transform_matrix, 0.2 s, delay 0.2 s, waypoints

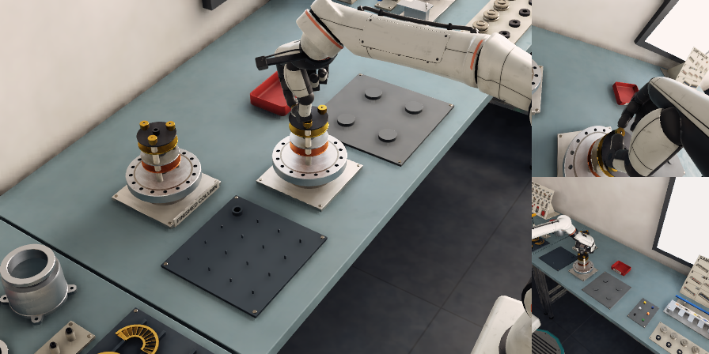R 638 -129 148, -1 0 -100, 72 -69 -1, 4, tips 26 47 154, 26 83 157, 9 62 105, -14 57 94, -30 56 84. Base. Camera 3 968 1079, 41 -63 -66, -86 -51 -5
matrix: 0.689 0.724 -0.011 0.638 0.724 -0.689 0.001 -0.129 -0.007 -0.009 -1.000 0.148; gripper: 0.004; thumb: 0.026 0.047 0.154; index: 0.026 0.083 0.157; middle: 0.009 0.062 0.105; ring: -0.014 0.057 0.094; little: -0.030 0.056 0.084
base: 0.000 0.000 0.000

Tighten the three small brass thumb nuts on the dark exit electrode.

matrix: 0.805 0.594 -0.002 0.638 0.594 -0.805 -0.003 -0.130 -0.003 0.001 -1.000 0.146; gripper: 0.001; thumb: 0.026 0.059 0.149; index: 0.028 0.069 0.150; middle: 0.009 0.061 0.102; ring: -0.014 0.057 0.090; little: -0.030 0.056 0.081
